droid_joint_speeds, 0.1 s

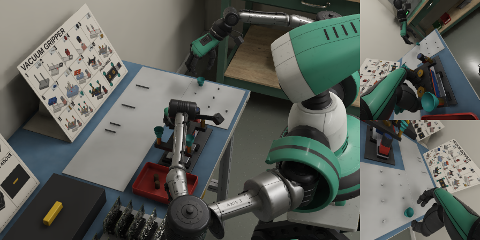R joints 76 86 -61 107 101 -59 -30, 506 -355 70, 7 -8 -99, 70 71 0, 44, tips 15 18 124, 23 77 125, 6 76 125, -10 40 66, -21 39 59. L joints 103 54 -82 125 88 -60 -2, 437 45 108, 15 5 -99, -30 95 0, 21, tips 16 -29 124, 24 -65 125, 6 -65 125, -10 -40 65, -21 -39 59. Torso joints 189. Base. Camera 28 1088 1169, 27 -70 -66, -93 -37 0

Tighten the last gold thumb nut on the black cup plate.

[0.00, 0.01, 0.00, 0.00, 0.01, 0.01, -0.01, 0.54, 0.000, 0.000, 0.000, 0.000, 0.000, 0.000, 0.000, 0.000, 0.000, 0.000, 0.000, 0.000, 0.000, 0.000, 0.000, -0.36, -0.27, 0.36, -0.78, 1.38, -0.55, -2.72, 0.95, 0.003, -0.017, -0.012, -0.002, 0.012, -0.002, 0.000, 0.000, 0.000, 0.000, 0.000, 0.000, 0.002, -0.001, -0.015, 0.000, 0.000, 0.000, 0.00]
